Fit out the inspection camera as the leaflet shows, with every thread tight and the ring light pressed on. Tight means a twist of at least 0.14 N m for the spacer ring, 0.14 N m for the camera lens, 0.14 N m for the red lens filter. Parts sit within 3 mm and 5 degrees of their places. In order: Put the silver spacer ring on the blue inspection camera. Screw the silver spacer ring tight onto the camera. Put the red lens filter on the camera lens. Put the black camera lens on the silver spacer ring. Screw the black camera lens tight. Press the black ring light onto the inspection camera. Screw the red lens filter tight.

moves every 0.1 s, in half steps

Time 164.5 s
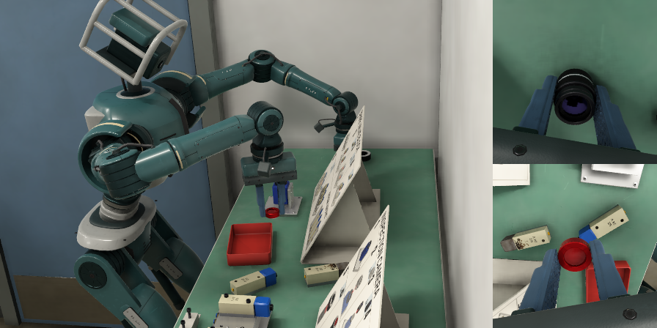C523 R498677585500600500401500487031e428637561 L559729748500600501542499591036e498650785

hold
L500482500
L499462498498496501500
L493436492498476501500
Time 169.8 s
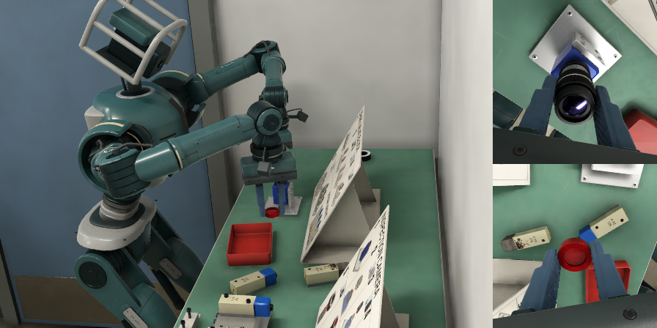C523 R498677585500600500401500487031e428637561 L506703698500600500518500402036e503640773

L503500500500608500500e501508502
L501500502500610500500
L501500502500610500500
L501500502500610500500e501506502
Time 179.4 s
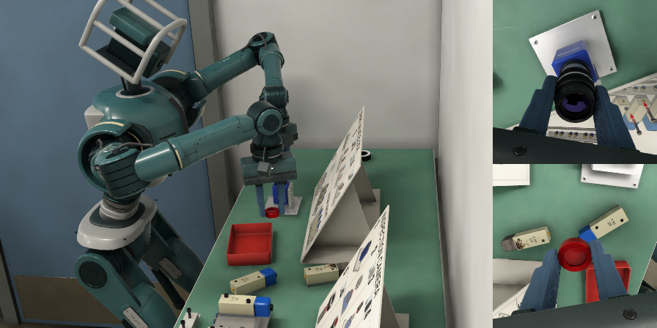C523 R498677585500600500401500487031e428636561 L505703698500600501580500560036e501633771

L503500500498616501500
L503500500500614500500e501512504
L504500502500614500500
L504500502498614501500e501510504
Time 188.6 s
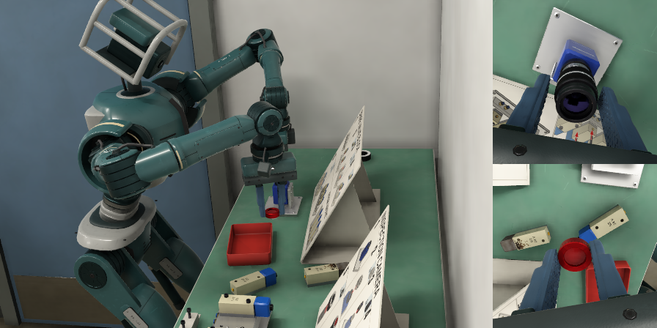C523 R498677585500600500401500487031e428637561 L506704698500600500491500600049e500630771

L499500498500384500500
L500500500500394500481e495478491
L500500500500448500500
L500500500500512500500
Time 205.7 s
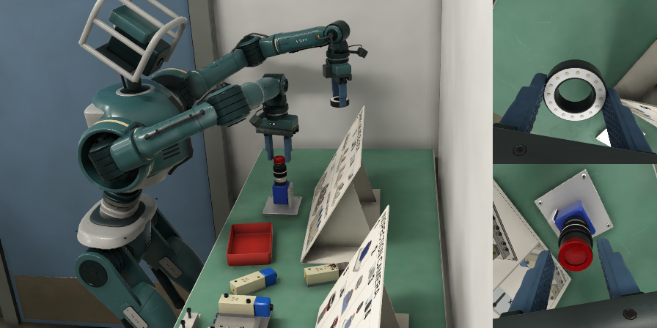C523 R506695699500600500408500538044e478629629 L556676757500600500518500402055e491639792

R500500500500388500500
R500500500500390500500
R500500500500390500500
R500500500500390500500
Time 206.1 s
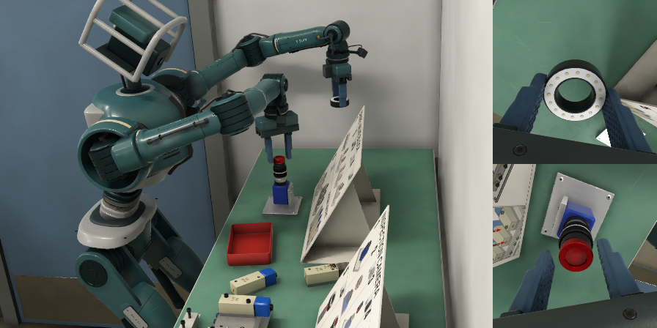C523 R506695699500600500410500456044e480633628 L555677757500600500518500402055e491639792

R500500500500390500500
R500500500500390500500
R498500501500390500500
R500500500500398500481e501508502
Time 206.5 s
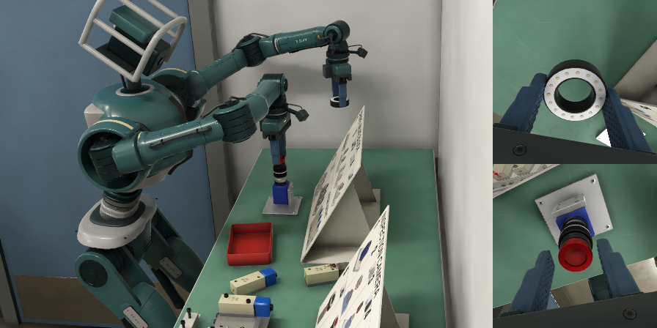C523 R505695699500600500473500404044e481638627 L555677757500600500518500402055e491639792

R500500500500452500500
R500500500500514500500
R500500500500566500500
R500500500500600500500
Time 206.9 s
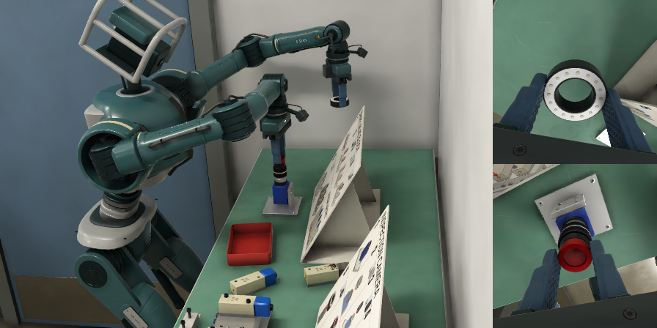C523 R505695699500600500454500411031e480637627 L555677757500600500518500402055e491640792

R500500500500616500500
R500500500500616500500
R500500500500616500490
R500500503500616500500
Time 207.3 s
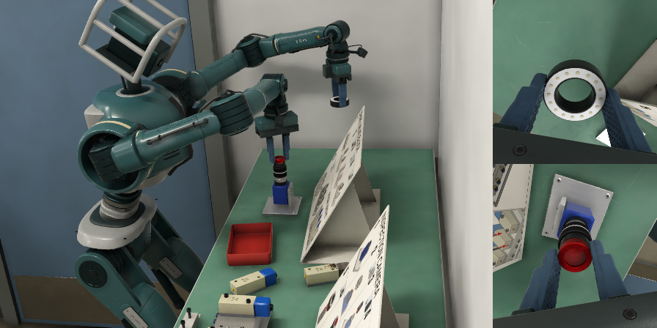C523 R505695698500600500402500480031e479633628 L555677757500600500518500402055e491640792

R501500502500614500500e492474509
R501500502500618500500
R501502502500616500500
R501502502500616500500
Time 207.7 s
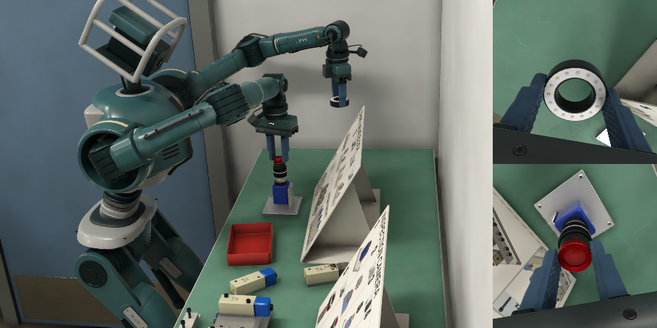C523 R505695698500600500422500563031e478628630 L555676757501600500518500402055e491639792

R501502502502616499500
R501502502502618499500
R503502500500616500500e486470515
R503502500500616500500
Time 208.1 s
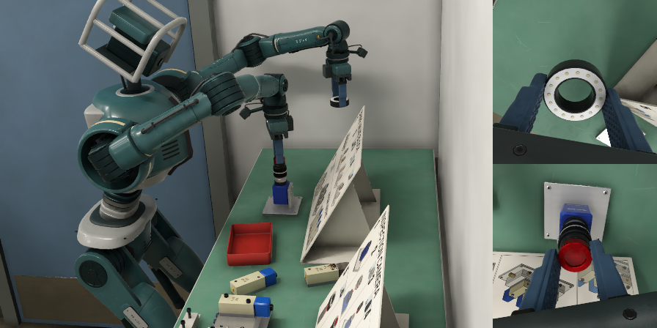C523 R505695698500600500501500600031e475622632 L555676757500600500518500402055e491639792

R503502500502614499500
R503502500502616499500
R503502500500616500500
R503502500500616500500
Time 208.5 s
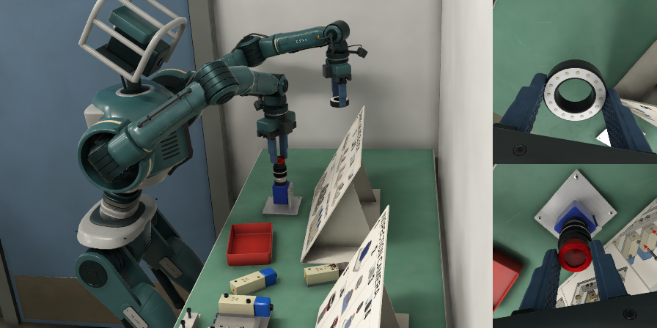C523 R505695698500600500578500562031e472617635 L555677757500600500518500402055e491639792

R503500500499616498500
R502500499499608498500
R502500499500566500500
R502500499500522500500
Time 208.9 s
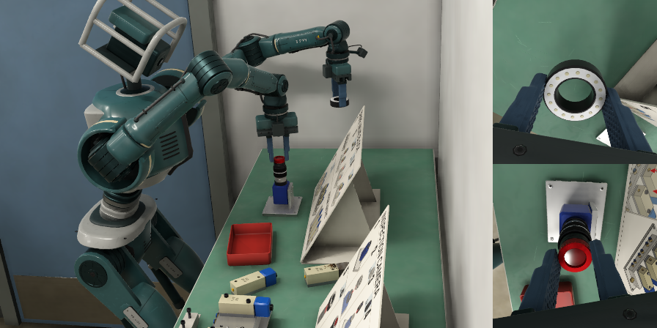C523 R505695698500600500600500505031e468612640 L555677757500600500518500402055e491639792

hold
hold
R502500499500484500514
R502500499500464500513
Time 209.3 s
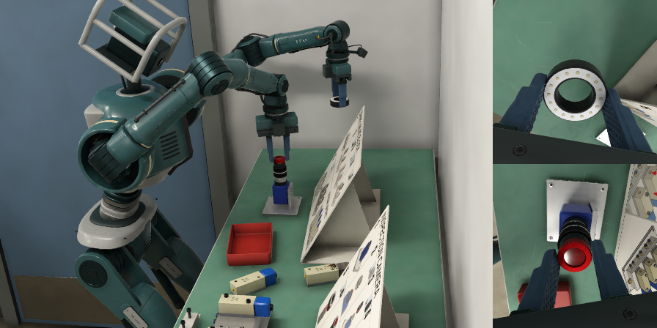C523 R505695698500600500599500513037e468612639 L555677757500600500518500402055e491639792

R502500499500430500500
R500502500500398500500
R500502500500386500500
R500500500500384500500e514522483
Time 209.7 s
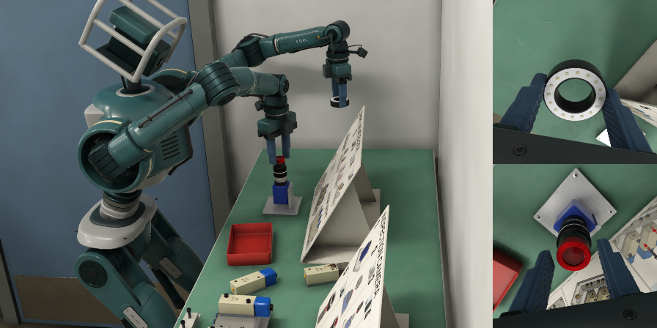C523 R506695698500600500563500578044e472617635 L556677757500600500518500402055e491639792

R498500501500384500500
R498500501502384499500
R500500500502382499500
R500500500500384500500
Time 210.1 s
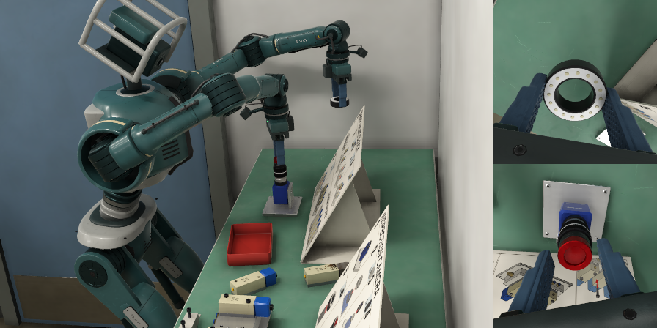C523 R506695698500600500478500598044e475623631 L555677757500600500518500402055e491639792

R500500500500384500500
R500500500500384500500
R500500500500384500500
R500500500500382500500
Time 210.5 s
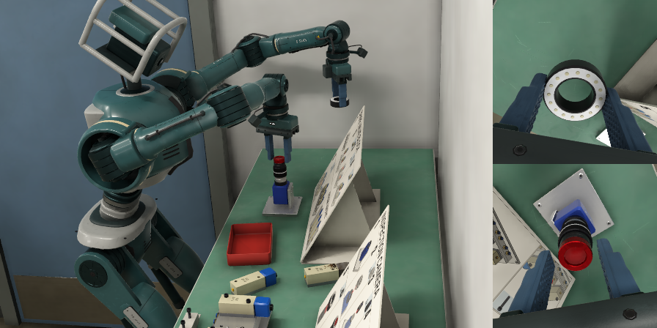C523 R506695699500600500410500544044e478629629 L555677757500600500518500402055e491639792

R500500500500384500500e506516495
R500500500500384500500
R500500500500384500500
R500502500500382500500
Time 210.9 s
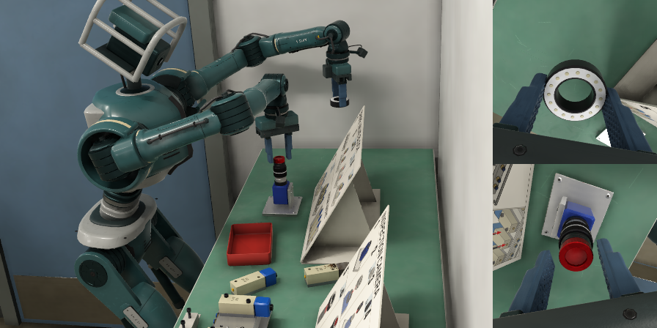C523 R506695699500600500409500458044e480633628 L555677757500600500518500402055e491639792

R500502500500382500500
R500500500500382500500
R500500500500382500500
R500500500500394500481
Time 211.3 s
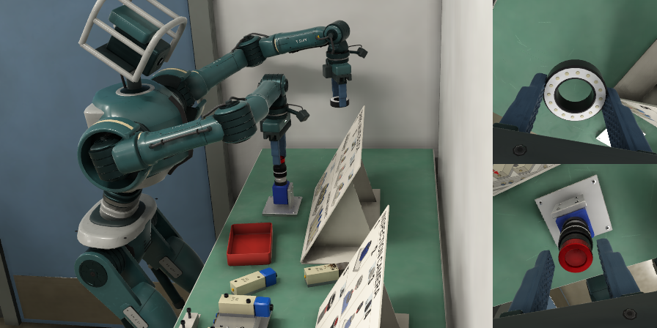C523 R505695699500600500475500403044e481638627 L555677757500600500518500402055e491639792

R500500500500450500500
R500500500500512500500
R500500500500566500500e496484501
R500500500500600500500
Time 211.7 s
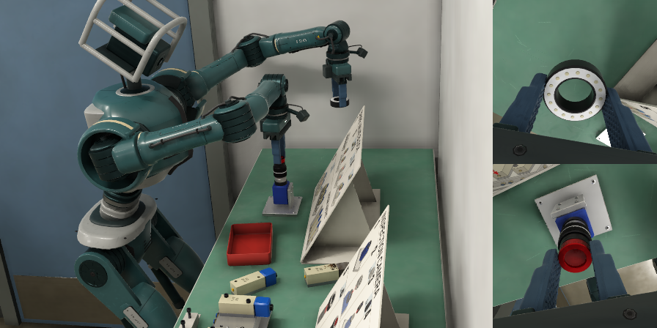C523 R505695698500600500456500410030e481638627 L555677757500600500518500402055e491639792

R498500501500614500500
R498500501500616500500
R500500503500616500490
R501500502500616500500
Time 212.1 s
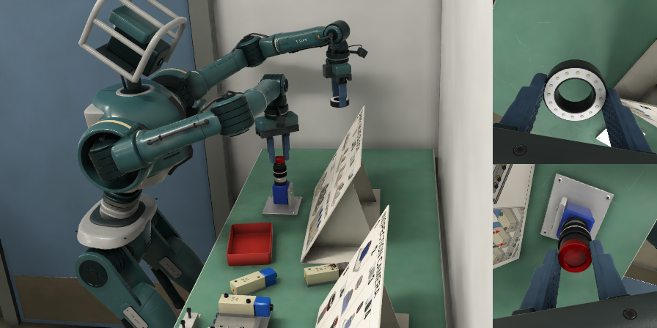C523 R505695698500600500403500476030e480634628 L555676757500600500518500402055e491639792

R501500502502616499500e491474505
R501500502500616500500
R501500502500618500500
R501500502502616499500
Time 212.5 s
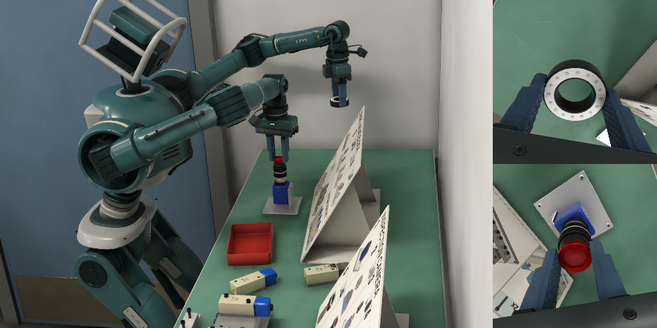C523 R505695698500600500421500561030e478629629 L555677757500600500518500402055e491639792

R503500503502616499500
R503500503499616498500
R504502502499618498500e486470515
R503502500502618499500
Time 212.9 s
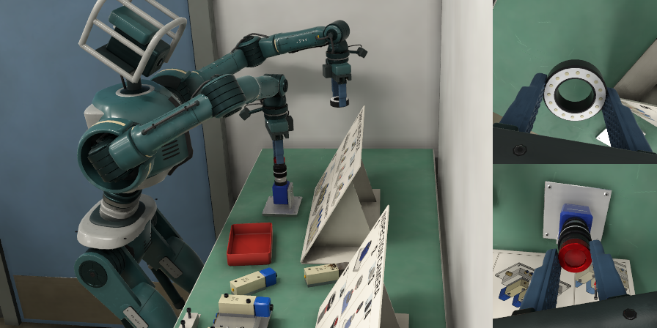C523 R505695698500600500497500600030e476623632 L555676757501600500518500402055e491639792

R503502500500616500500
R503502500500616500500
R503502500499616498500
R503502500499616498500
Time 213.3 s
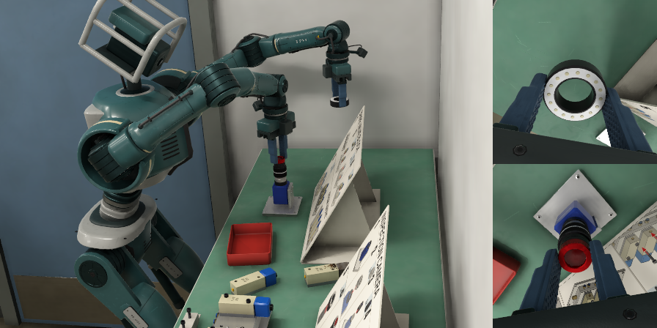C523 R505695698500600500576500565030e472618635 L555677757500600500518500402055e491639792

R504502499500616500500e478468527
R503502497500608500500
R502502499499568498500
R502502499499524498500
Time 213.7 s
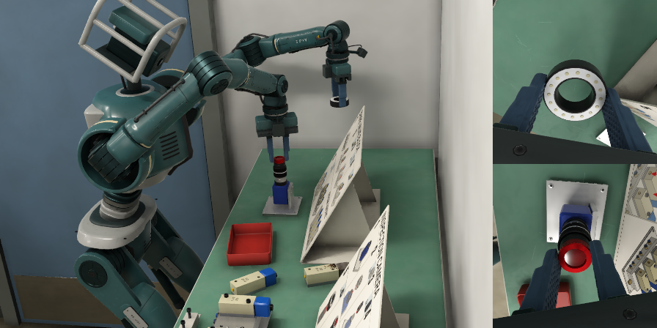C523 R505695698500600500600500508030e468612640 L555677757500600500518500402055e491639792

hold
hold
R502500499500484500515
R503500497500462500514
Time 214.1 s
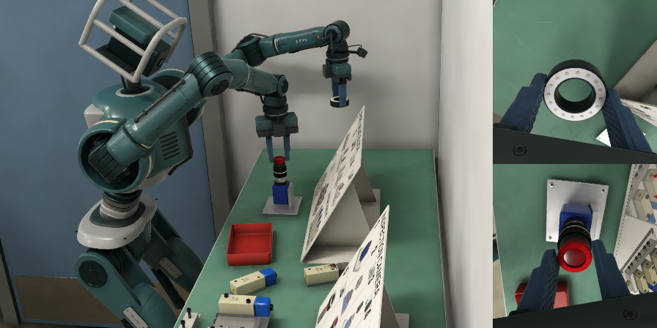C523 R505695698500600500599500516038e468612639 L555677757500600500518500402055e491639792

R502500499500428500500
R498500501500400500500
R498500501499388498500
R500500500499384498500
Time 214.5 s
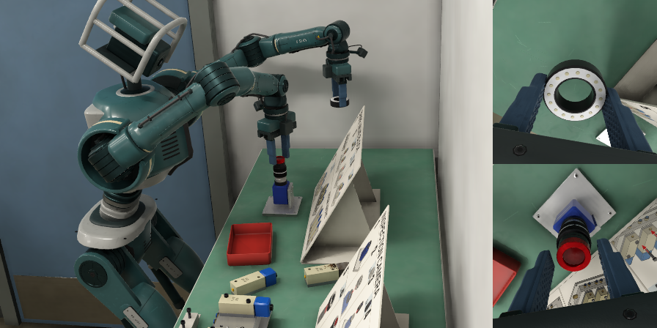C523 R506695698500600500561500580044e472617635 L555677757500600500518500402055e491639792

R500502500500382500500
R502500499500384500500
R500500500500386500500
R498500501500384500500
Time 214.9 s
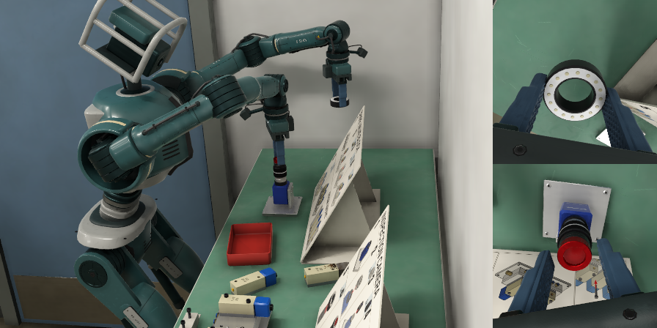C523 R506695698500600500476500597044e476624631 L555677757500600500518500402055e491639792

R500500500500384500500
R500500500500384500500
R500500500500384500500e508518493
R500500500500382500500
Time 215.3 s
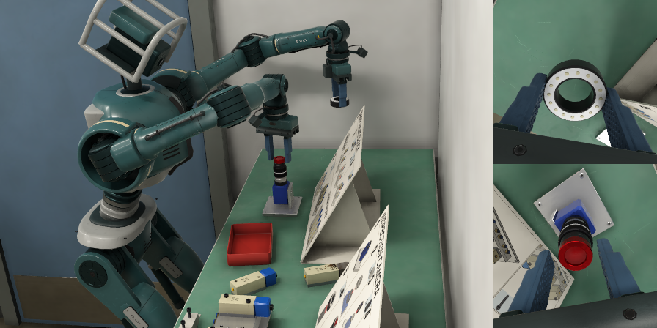C523 R506695699500600500410500543044e478629629 L556676757500600500518500402055e491639792

R500500500500384500500
R500500500500384500500
R500502500500384500500
R500502500500384500500
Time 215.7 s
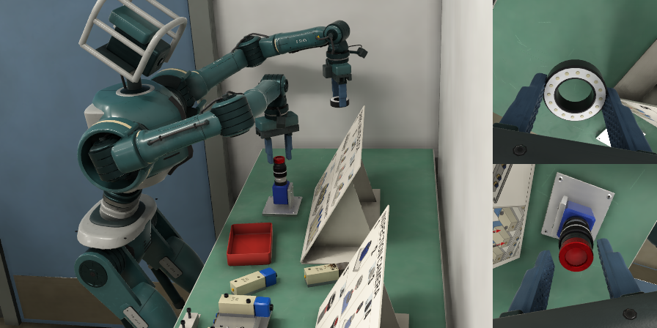C523 R506695699500600500410500456044e480634628 L555677757500600500518500402055e491639792

R500500500500384500500
R500500500500384500500
R500500500500384500500
R500500500500394500480e503508500
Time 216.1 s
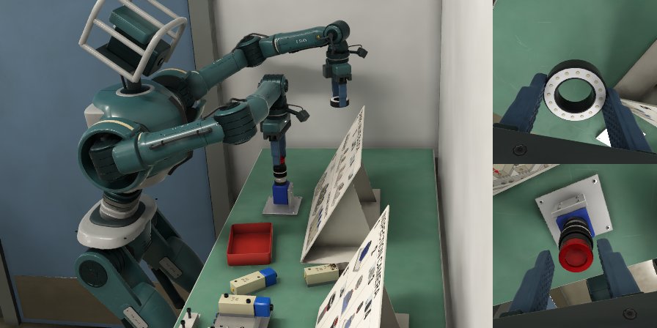C523 R505695699500600501477500403044e481639627 L555677757500600500518500402055e491639792

R500500500500448500500
R500500500500512500500
R500502500500566500500
R500502500500602500500
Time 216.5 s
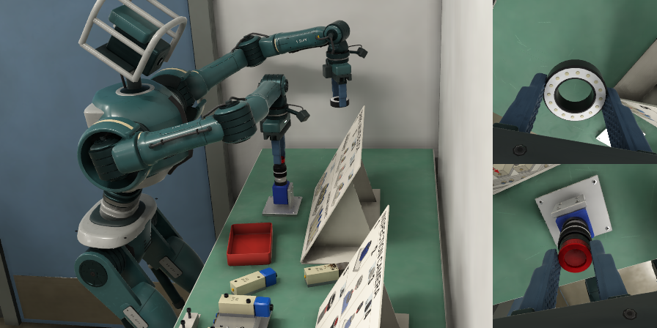C523 R505695698500600500458500409031e481638627 L555677757500600500518500402055e491639792

R500500500500616500500
R500500500500616500500
R500500500500614500490
R501500502500616500500e492476507
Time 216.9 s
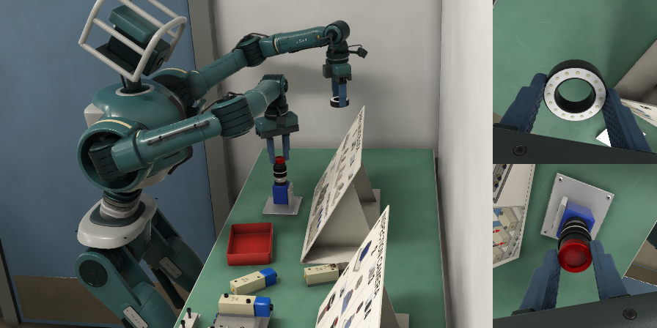C523 R505695698500600500403500476031e480635628 L555677757500600500518500402055e491639792

R501500502500616500500
R501500502500616500500
R501500502500616500500
R503500503500616500500
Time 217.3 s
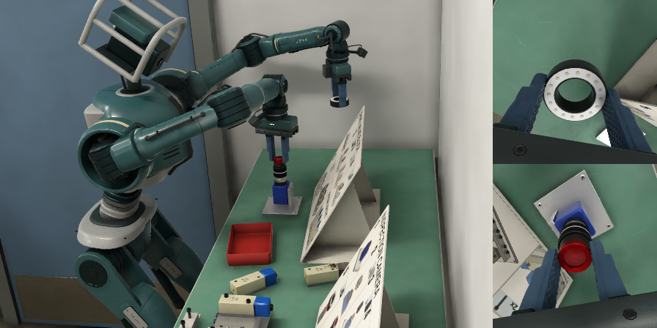C523 R505695698500600500420500560031e478630629 L555676757500600500518500402055e491639792

R503500503500616500500e489472512
R504500502502616499500
R503500500502616499500
R503500500502616499500
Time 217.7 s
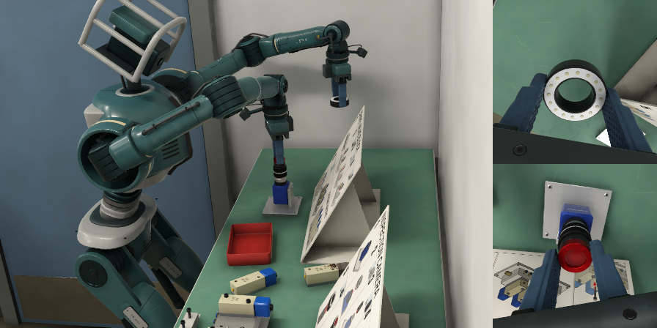C523 R505695698500600500496500600031e476624631 L555677757500600500518500402055e491639792

R503500500500616500500
R503500500500616500500
R503500500499616498500
R504500499499616498500e478466524
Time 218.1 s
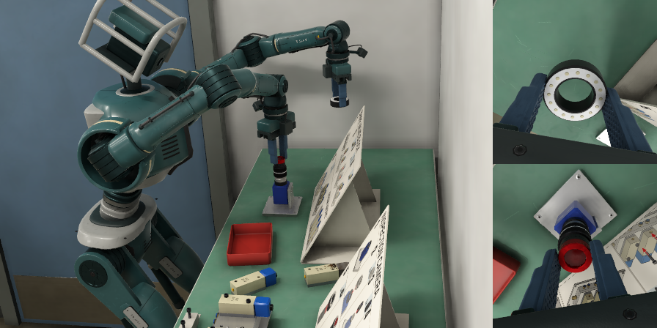C523 R505695698500600500575500566031e473618634 L555677757500600500518500402055e491639792

R504500499499616498500
R503500497499608498500
R503500497500566500500
R503500497500524500500
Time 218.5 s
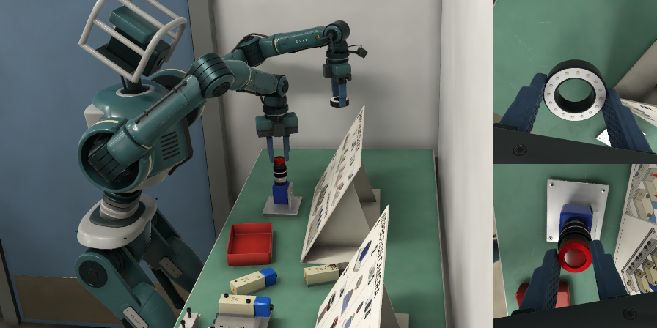C523 R505695698499600500600501510031e469613639 L555677757500600500518500402055e491639792

hold
hold
R502500499499538498500
R502500499499572498500
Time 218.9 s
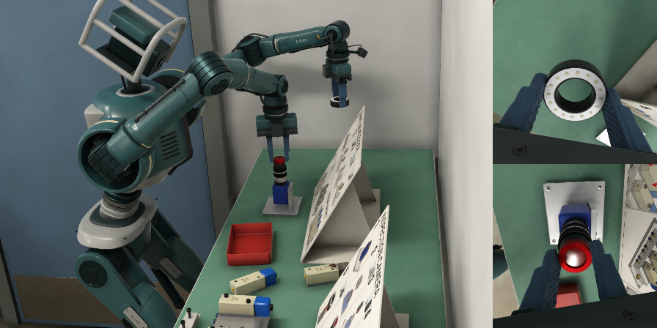C523 R505695698500600500599500490031e468612640 L555677757500600500518500402055e491639792

R502500499499554498500
hold
R502500499
hold
R502500499500500500519
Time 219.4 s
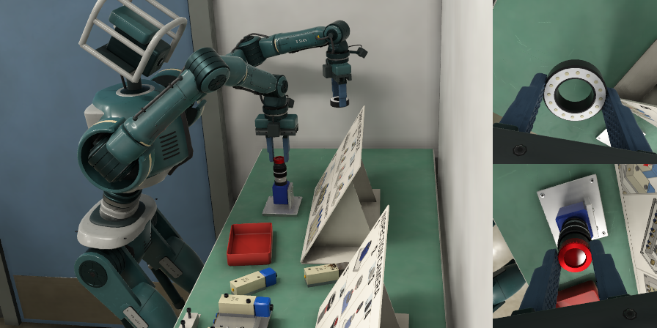C523 R505695698500600500597500475031e467610641 L555677757500600500518500402055e491639792

hold
hold
hold
hold
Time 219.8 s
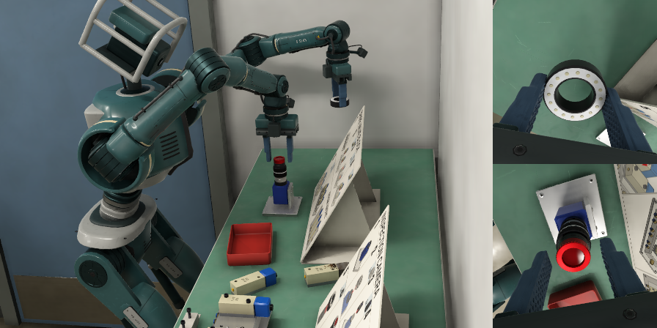C523 R505695698500600500597500475050e467610641 L555677757500600500518500402055e491639792

hold
R498484501 L488500486
R497464497 L474500472
R494448471 L454498455
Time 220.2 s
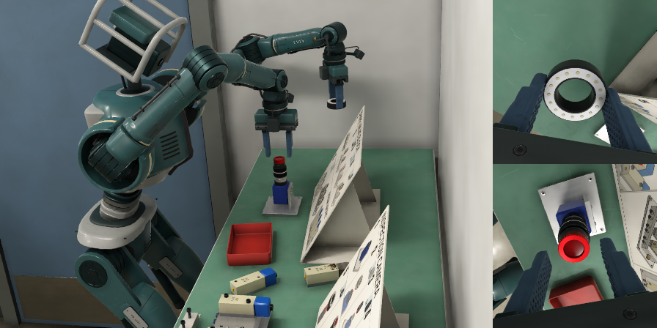C523 R505690697500600500597500475050e466609641 L552677753501600500518500402055e490640793

R489444444 L439496441
R485460421 L431498432
R483484409 L429500432
R483504404 L431502432
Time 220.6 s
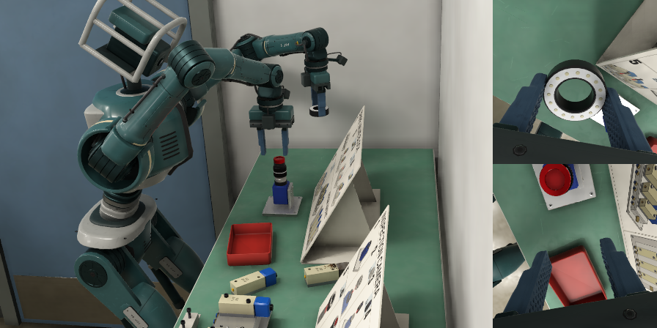C523 R502683679500600500597500475050e460602626 L536677738501600500518500402055e489640794

R483514404 L431504432
R482518405 L433508431e508486485
R480522403 L435512427
R483524407 L437516427
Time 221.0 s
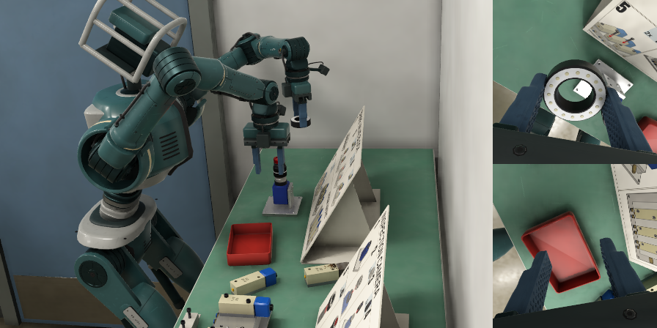C523 R498688658500600500597500475050e454601609 L522679723501600500518500402055e491637791

R483526407 L442520426
R483530407 L445526426
R481530408 L450532427e528490452
R484528416 L458534433
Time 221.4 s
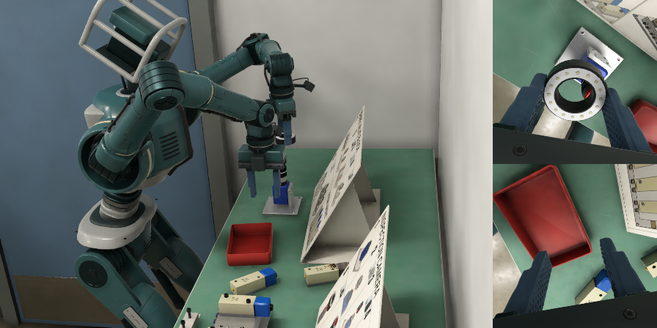C523 R494694637500600500597500475050e446603594 L510685706501600500518500402055e497635782

R487524430e474522446 L468530441
R491516453 L478524459
R495508473e491518471 L488516476
R498502489 L495508491
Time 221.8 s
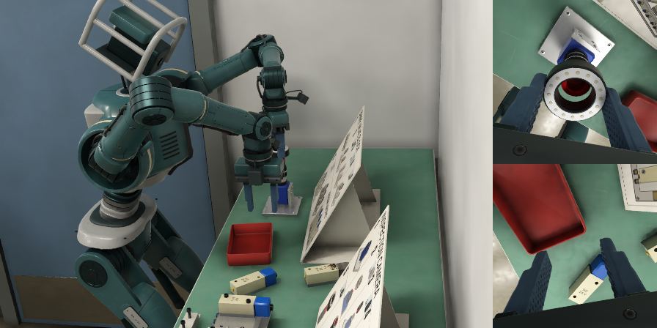C523 R492697628500600500597500475050e442608584 L506690699500600500518500402055e501635774

hold
hold
hold
L499506498
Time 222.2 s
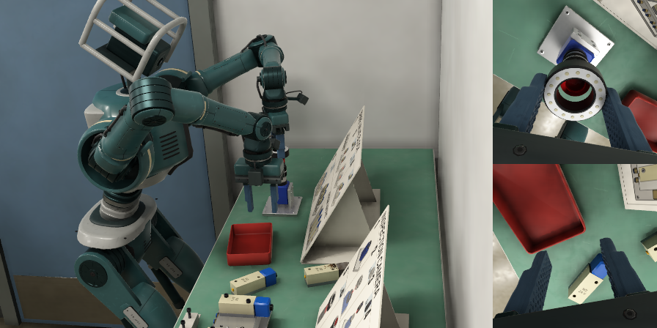C523 R492697628500600500597500475050e442608584 L506690698500600500518500402055e501635774

L497514497
L499518498
L500518500
L500520500
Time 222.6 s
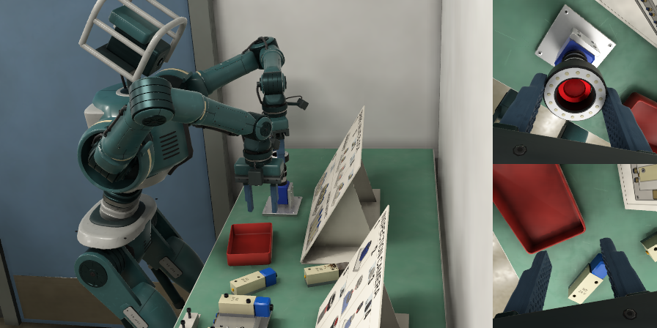C523 R492697628500600500597500475050e442608584 L505694698500600500518500402055e502637773

L500520500
L500518500
L500516500
L500514500
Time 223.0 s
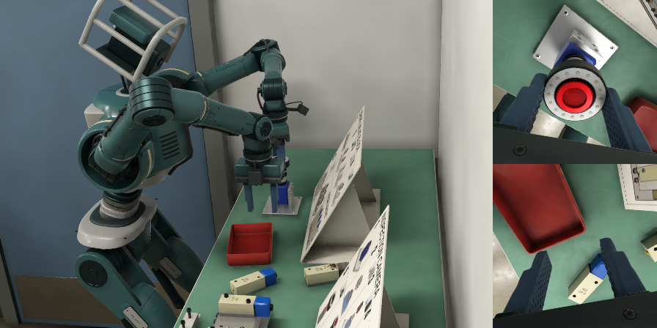C523 R492697628500600500597500475050e442608584 L505698698501600500518500402055e503639773

L499510498
L499510498
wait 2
L499506498
L499500498
L499498498
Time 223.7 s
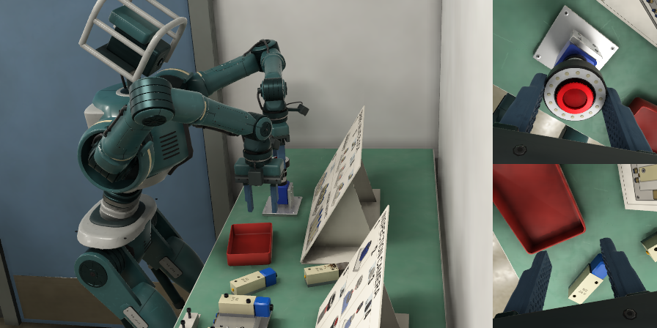C523 R492697628500600500597500475050e442608584 L505698698500600500518500402055e503639773

L499496498
hold
hold
L499496498498500501521
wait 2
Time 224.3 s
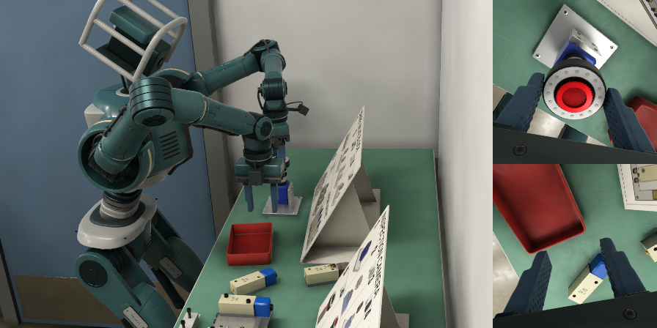C523 R492697628500600500597500475050e442608584 L505697698500600500518500402064e503639773

L500500500
hold
hold
hold
hold
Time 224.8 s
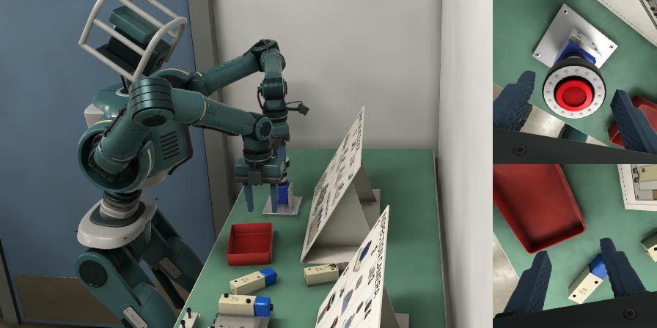C523 R492697628500600500597500475050e442608584 L505697698500600500518500402076e503639773

L500482500
L497458500502500499500
L489428499e489460496
L479408497
